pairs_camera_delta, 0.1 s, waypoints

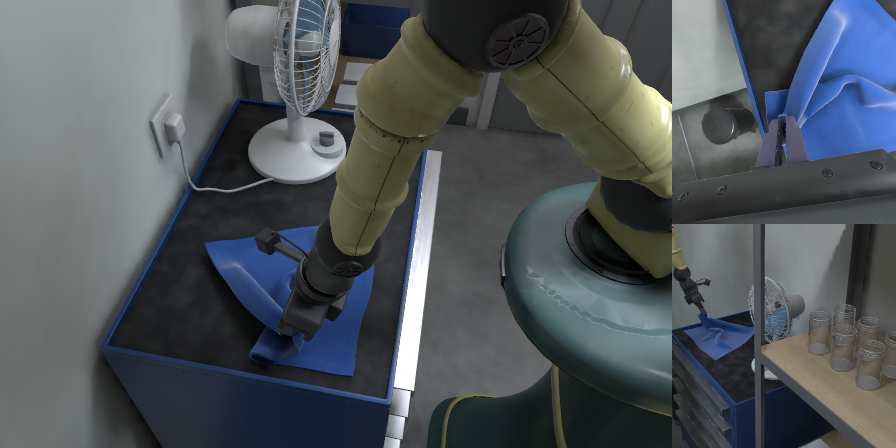R -67 143 797, -36 54 76, 27 -72 64, 7. Camera 780, 0 -67 -74

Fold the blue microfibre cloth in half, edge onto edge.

position x=+45 y=+44 z=+31 rotation rx=-0.1 ry=+0.4 rz=+0.3 grip=-2
